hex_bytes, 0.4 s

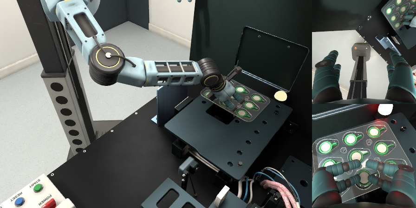R 276 641 677, 55 79 28, 44 0 -90, 8, tips 19 -14 107, 19 11 106, -19 15 108, -19 -15 108. L 95 343 942, 0 100 0, 3 0 -100, 112, tips 19 66 131, 19 -66 131, -19 -66 131, -19 66 131. Camera 786, -1 70 72, 100 1 0

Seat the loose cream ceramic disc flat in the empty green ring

800800800800800800D558007C581C8008548208008498238007B0825800800800800800800000800800800800800800800800800800800800
